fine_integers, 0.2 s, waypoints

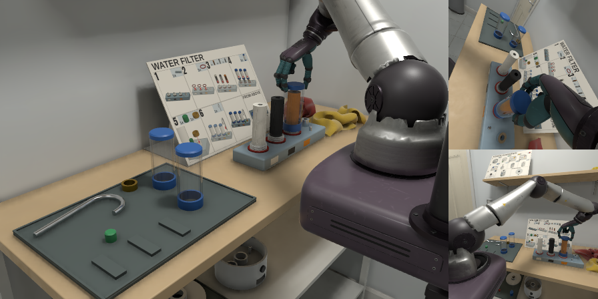R 484 -383 184, 0 0 -100, 47 88 0, 53, tips 15 12 125, 24 80 126, 6 80 126, -10 41 66, -21 40 59. Base. Camera -124 648 484, 60 -70 -39, -76 -65 0
48441,-38270,18445,-7572,-30449,-33,5311,1477,1191,12451,2367,8038,12563,650,7968,12587,-1028,4055,6554,-2133,3958,5941,0,0,0

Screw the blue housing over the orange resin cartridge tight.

48412,-38367,18456,-10605,-29593,31,3525,1777,4391,11751,2267,6538,12363,550,6468,12187,-1028,4055,6254,-2133,3958,5741,2,-3,-2
